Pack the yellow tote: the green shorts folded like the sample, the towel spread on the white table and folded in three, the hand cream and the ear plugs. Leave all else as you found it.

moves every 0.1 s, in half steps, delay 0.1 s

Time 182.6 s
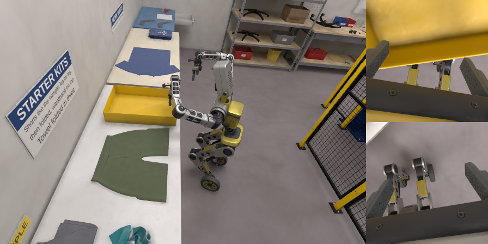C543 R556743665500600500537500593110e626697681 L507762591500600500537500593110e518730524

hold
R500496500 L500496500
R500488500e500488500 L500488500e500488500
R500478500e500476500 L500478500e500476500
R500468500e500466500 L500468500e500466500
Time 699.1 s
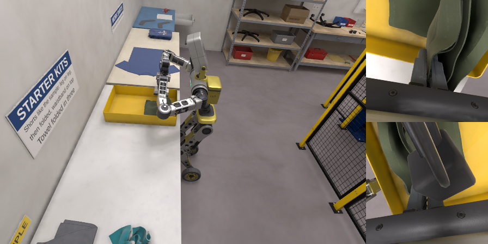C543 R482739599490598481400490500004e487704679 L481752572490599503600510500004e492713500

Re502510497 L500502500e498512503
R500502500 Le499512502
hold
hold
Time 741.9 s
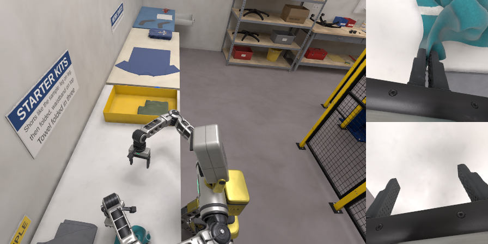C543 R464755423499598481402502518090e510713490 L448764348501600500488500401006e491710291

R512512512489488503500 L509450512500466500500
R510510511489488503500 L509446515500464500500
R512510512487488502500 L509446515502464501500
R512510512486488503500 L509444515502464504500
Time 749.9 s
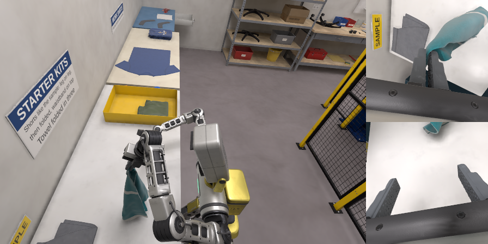C543 R481770437495558419401490499090e550721506 L462684371456590500590544501006e507667310

hold
hold
hold
hold
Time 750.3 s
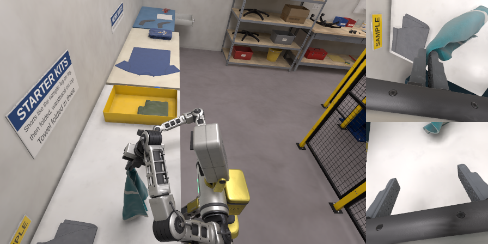C543 R481770437495558419401490499090e550721506 L462684371456590500590544501006e507667310

hold
hold
hold
hold
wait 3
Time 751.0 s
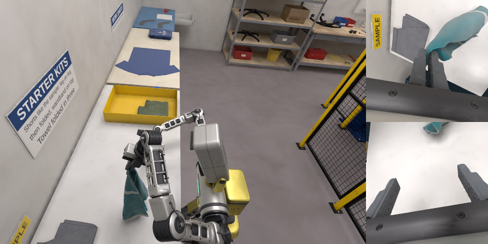C543 R481770437495558419401490499090e550721506 L462684371456590500590544501006e507667310

hold
hold
hold
hold
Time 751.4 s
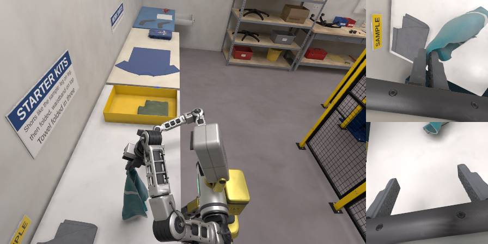C543 R481770437495558419401490499090e550721506 L462684371456590500590544501006e507667310

hold
hold
hold
hold
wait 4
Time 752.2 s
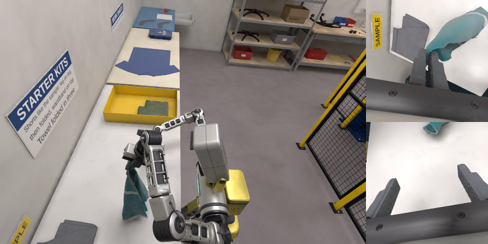C543 R481770437495558419401490499090e550721506 L462684371456590500590544501006e507667310

hold
hold
hold
hold
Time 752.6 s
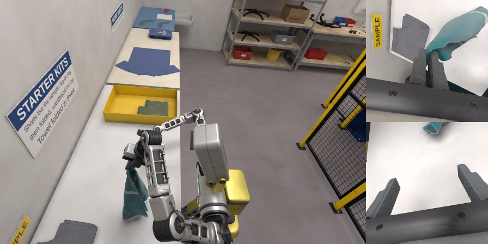C543 R481770437495558419401490499090e550721506 L462684371456590500590544501006e507667310

hold
hold
hold
hold
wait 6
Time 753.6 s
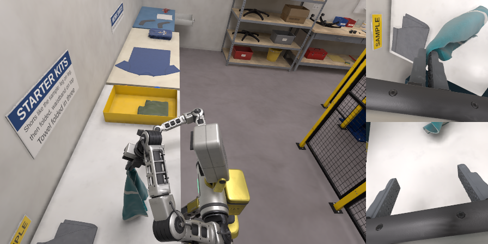C543 R481770437495558419401490499090e550721506 L462684371456590500590544501006e507667310

hold
hold
hold
hold
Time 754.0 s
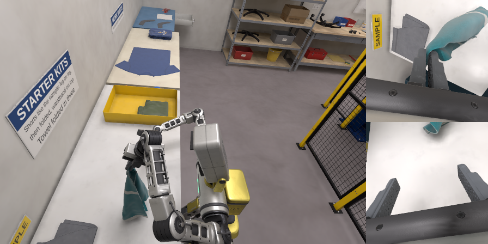C543 R481770437495558419401490499090e550721506 L462684371456590500590544501006e507667310

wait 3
R500498500 L500498500e504492500
R500490500e500488500 L500490500e504484500
R500476500e500476500 L500474500e503472499
R500462500e500464500 L500462500e502462501
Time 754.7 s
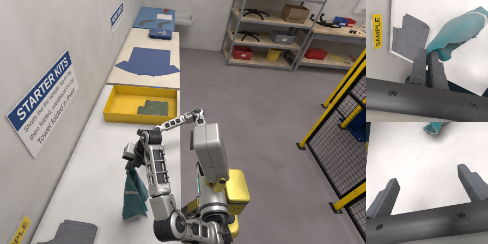C543 R481768437495558419401490499090e550718506 L462682371456590500590544501006e508664310

R500450500e502458501 L500450500e501456505
R500448500e502456501 L500448500e501456505
R500454500e500458500 L500454500e501458503
R500460500e500460500 L500460500e500460500
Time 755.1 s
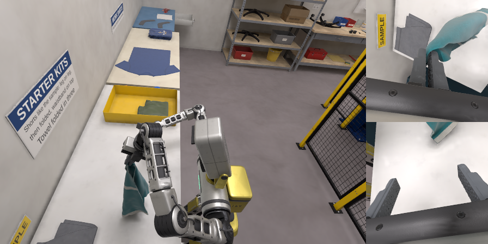C543 R481758437495558419401490499090e550709506 L462672371456590500590544501006e508655311

R500460500e500460500 L500460500e500460500
R500460500e500460500 L500460500e500460500
R500462500e500460500 L500462500e498460499
R500462500e500460500 L500460500e500460500
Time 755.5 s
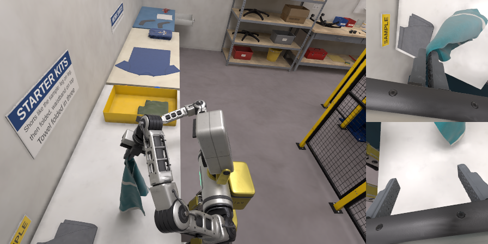C543 R481749437495558419401490499090e550701506 L462663371456590500590544501006e508646311

R500460500e500460500 L500460500e500460500
R500462500e500460500 L501462498e500460500
R500470500e497460501 L501470498e498462496
R500484500e496474500 L500484500e496476495
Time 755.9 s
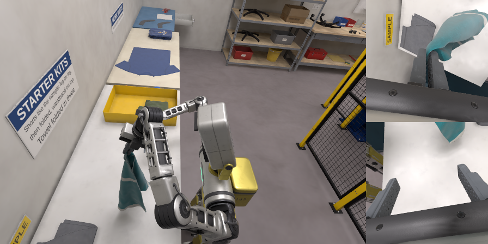C543 R481741437495558419401490499090e550692506 L462655371456590500590544501006e508638310

Le498492499
hold
R500500500
hold
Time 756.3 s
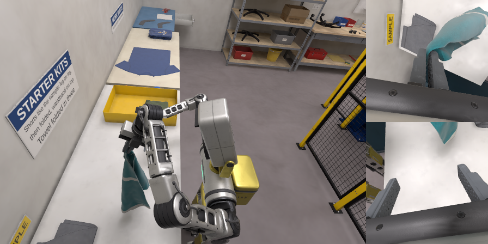C543 R481740437495558419401490499090e550691506 L462654371456590500590544501006e508637310

hold
hold
hold
hold
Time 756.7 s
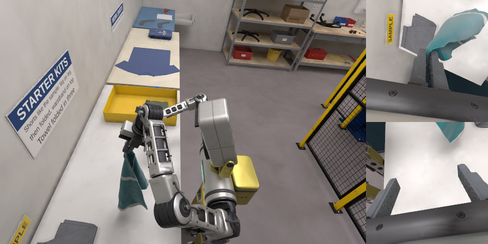C543 R481740437495558419401490499090e550691506 L462654371456590500590544501006e508637310

hold
hold
R501504498498500499500 L501498498504492498500e509490501
R502506497497500501503 L503496495505484496500e516482500
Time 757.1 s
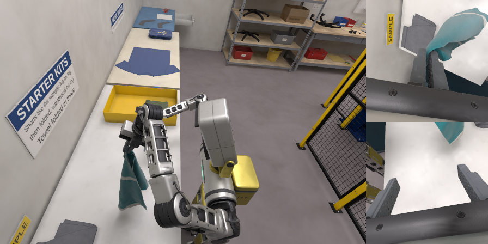C543 R481740437495558419401490499090e550691506 L462654371456590500590544501006e508636310

R502510497497500501500 L506494494508480495500
R502510497496500500495 L506494494508480495500
R500510496496500500500 L504494493509478494500
R500512496496500500500 L504494493510476495500
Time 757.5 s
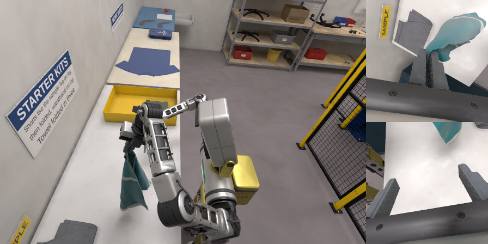C543 R482742436495555417400490499088e549691506 L463653370459591499590540517006e510634311

R502514497496498500500 L506494494510474495500
R503512495496498500500 L507494493510472495500
R501512494495500501500 L506494494511472493500e510492504
R501514494495500501503 L504494493511470493500e515488502
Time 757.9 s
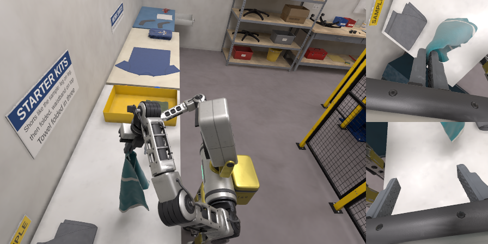C543 R482745435496553415401490499088e548692506 L464652369464593499586534537006e511633311

R503516495496500500500 L507494493511470493500e512490503
R503516495496500500494 L507496493511468493500e507496500
R501516494493500500500 L505498491511468493500e504498498
R501516494493500500500 L505498491511468493500
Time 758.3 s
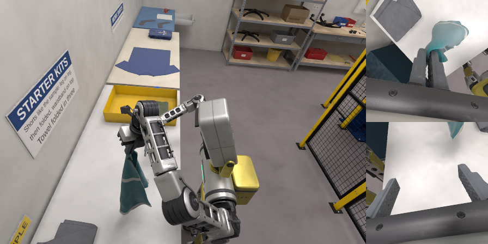C543 R482748434496549413401490499084e547693505 L466651367469595499577526559006e513632311

R501516494496500500500 L507498493510466492500
R502514492496498500500 L507498493509466494500
R503514495493498500500 L507500493509468494500
R503516495493500500503 L505500491509468494500
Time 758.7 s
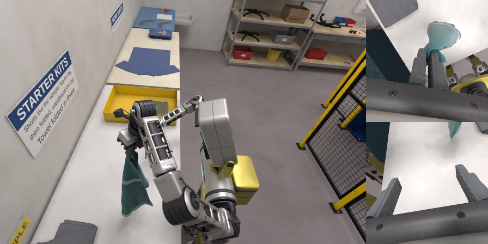C543 R483752432497545411401490499084e545695505 L467651366474597499561517578006e513632311

R501516494496500500500 L505500491506468494500
R501514494496500500494 L506500494506468494500
R503514495496500500500 L506500494508470495500e507494500
R503514495496500500500 L504498493508470495500e508494498
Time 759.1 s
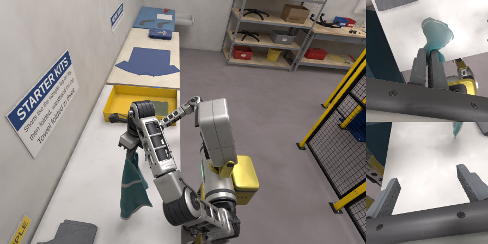C543 R483755431497542409401490499081e543696505 L468651364479598498541510591006e514631311

R501512494496500500500 L504498493506472494500
R500512496495498501500 L504500493506474494500
R502512497 L503502495506476494500
R502510497496500500500 L503500495505478496500
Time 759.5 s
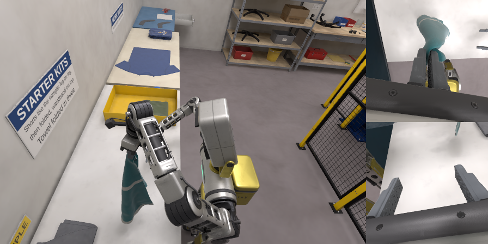C543 R484758430497538408401490499081e541698504 L469651362483598499522505597006e514631310

R502508497496500500503 L505500496505480496500
R502508497 L505498496504482498500
R501506498498500499496 L502500497503488499500
hold
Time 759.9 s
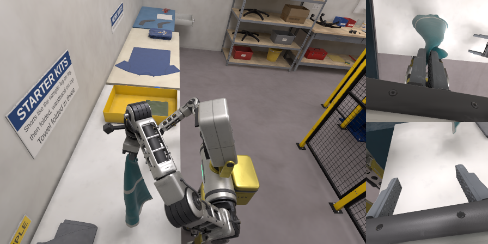C543 R484759429498536407401490499083e540699504 L470651362485599500508501600006e514631309

R500500500500500500500
hold
hold
hold
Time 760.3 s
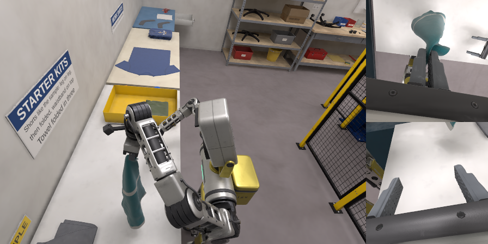C543 R484760429498536407400490499080e540699504 L470651362485599500507501600006e514631309

hold
hold
hold
hold
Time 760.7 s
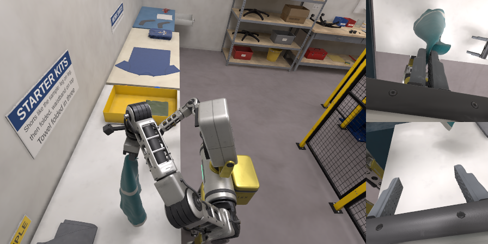C543 R484760429498536407400490499080e540699504 L470651362485599500507501600006e514631309

hold
hold
hold
hold
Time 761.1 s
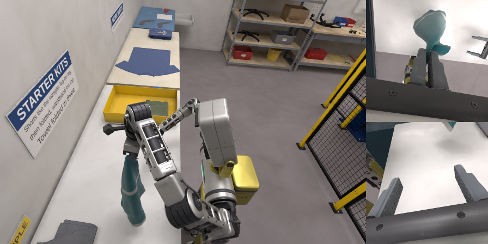C543 R484760429498536407400490499080e540699504 L470651362485599500507501600006e514631309

hold
hold
hold
hold
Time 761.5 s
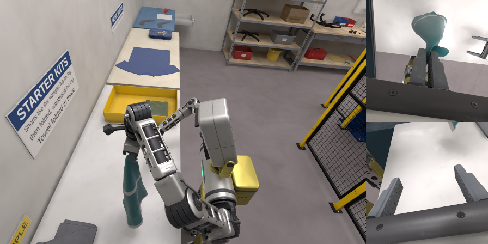C543 R484760429498536407400490499080e540699504 L470651362485599500507501600006e514631309

hold
hold
hold
hold
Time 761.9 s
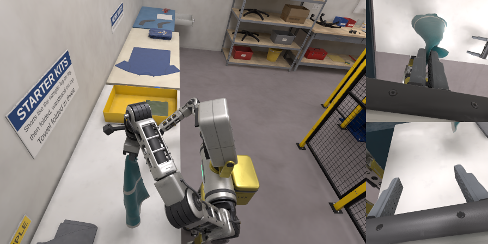C543 R484760429498536407400490499080e540699504 L470651362485599500507501600006e514631309

hold
hold
hold
hold
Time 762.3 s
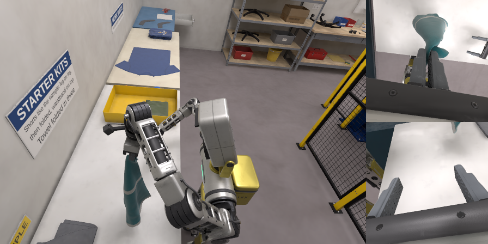C543 R484760429498536407400490499080e540699504 L470651362485599500507501600006e514631309

hold
hold
hold
hold
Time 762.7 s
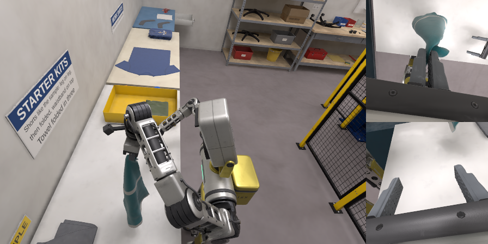C543 R484760429498536407400490499080e540699504 L470651362485599500507501600006e514631309

hold
hold
hold
hold
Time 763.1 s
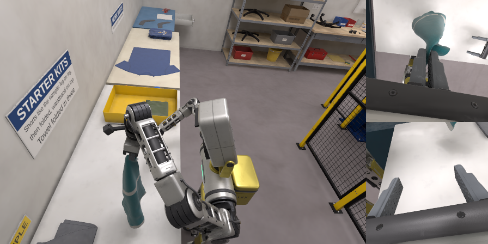C543 R484760429498536407400490499080e540699504 L470651362485599500507501600006e514631309

hold
hold
hold
hold
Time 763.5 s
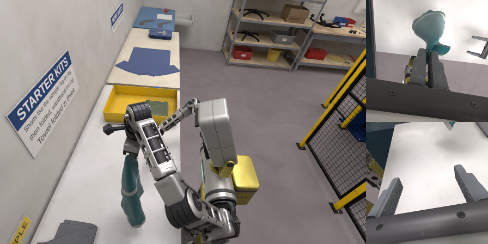C543 R484760429498536407400490499080e540699504 L470651362485599500507501600006e514631309

hold
hold
hold
hold
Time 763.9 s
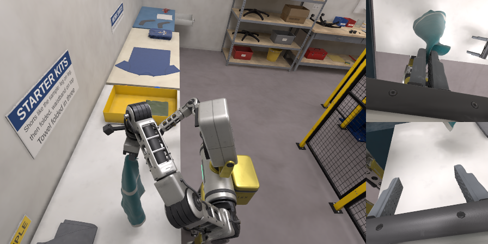C543 R484760429498536407400490499080e540699504 L470651362485599500507501600006e514631309

hold
hold
hold
hold
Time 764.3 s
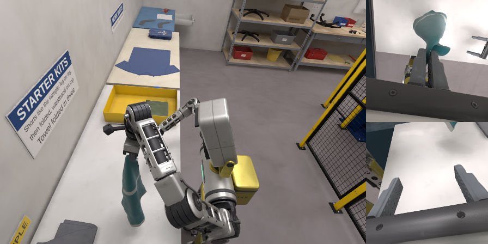C543 R484760429498536407400490499080e540699504 L470651362485599500507501600006e514631309

hold
hold
hold
hold
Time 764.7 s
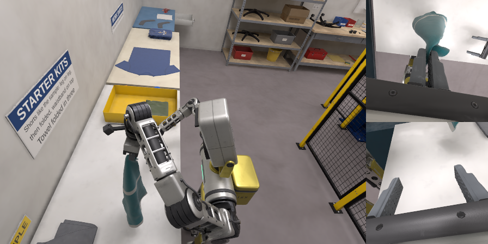C543 R484760429498536407400490499080e540699504 L470651362485599500507501600006e514631309

hold
hold
hold
hold
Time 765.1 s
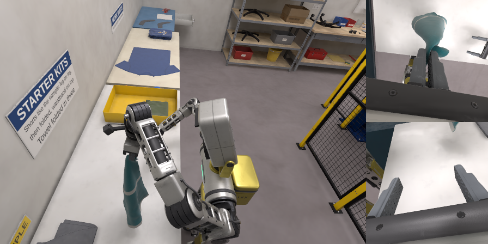C543 R484760429498536407400490499080e540699504 L470651362485599500507501600006e514631309

hold
hold
hold
hold
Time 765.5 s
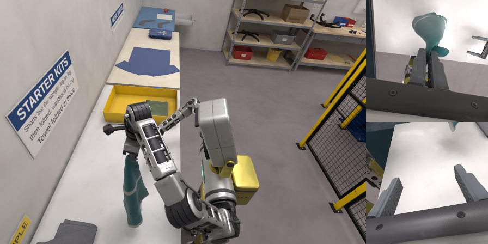C543 R484760429498536407400490499080e540699504 L470651362485599500507501600006e514631309

hold
hold
hold
hold
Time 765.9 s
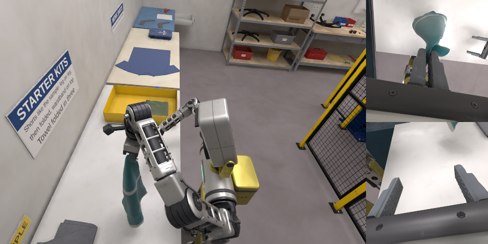C543 R484760429498536407400490499080e540699504 L470651362485599500507501600006e514631309

hold
hold
hold
hold
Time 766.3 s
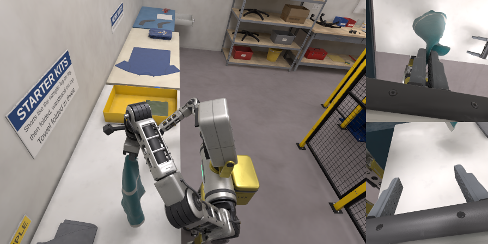C543 R484760429498536407400490499080e540699504 L470651362485599500507501600006e514631309

hold
hold
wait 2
R498496485494504499495
R497492467489508498488
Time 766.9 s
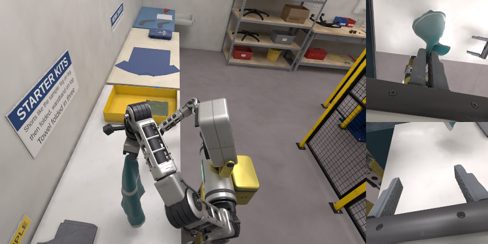C543 R484759429497536407400490499080e540699504 L470651362485599500507501600006e514631309

R497490458487510499500
R497490458485512498481 L500498500
R498490454483514497500
R496486449482516496492
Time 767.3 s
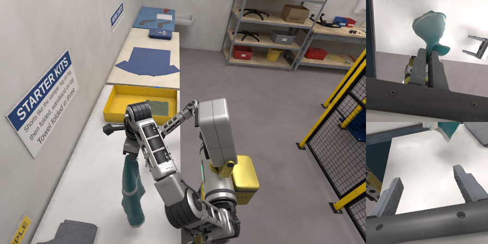C543 R483757420490526404401493508061e543706503 L470651362485599500507501600006e514631309

R496486446480516497500 L500500500
R495486447480514497495
R495488455483514497500
R495488462485512498500
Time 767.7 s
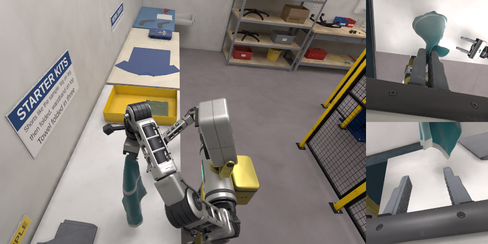C543 R483754409480513403402497520050e547717500 L470651362485599500507501600006e514631309

R497492475489508498500
R500496488
hold
hold
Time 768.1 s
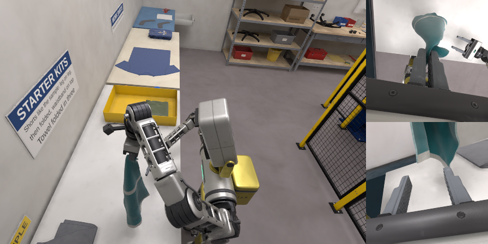C543 R482753404475507403403500525050e548721499 L470651362485599500507501600006e514631309

hold
hold
hold
hold
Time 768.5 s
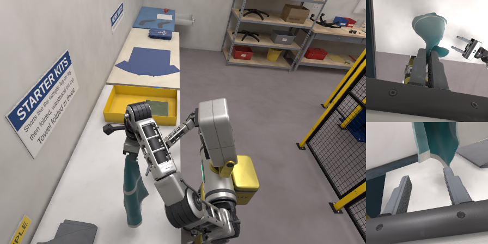C543 R482753404476507403403500525050e548721499 L470651362485599500507501600006e514631309

hold
hold
hold
hold
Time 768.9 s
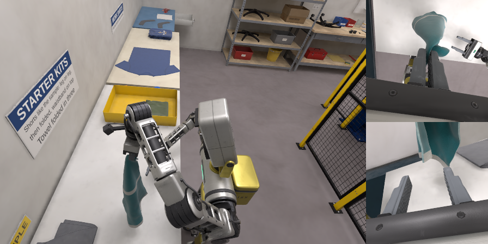C543 R482753404476507403403500525050e548721499 L470651362485599500507501600006e514631309

hold
hold
hold
hold
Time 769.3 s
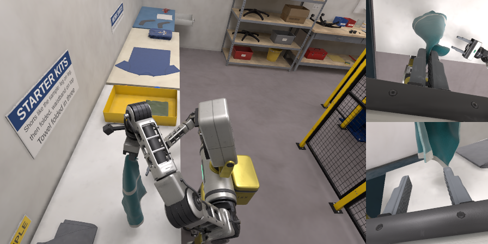C543 R482753404476507403403500525050e548721499 L470651362485599500507501600006e514631309

hold
hold
hold
hold
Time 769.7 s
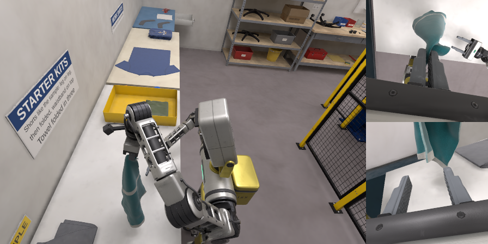C543 R482753404476507403403500525050e548721499 L470651362485599500507501600006e514631309

hold
hold
hold
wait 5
R496502488500504500497e507518493
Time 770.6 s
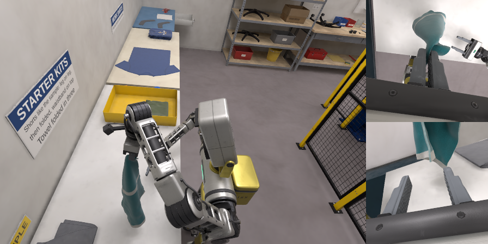C543 R482753404476507403403500524050e548721499 L470651362485599500507501600006e514631309

R492502474500508500493e509532485
R490502466500508500500e507536481
R490502463500510500497e504536479
R486504461500510500500e500538477
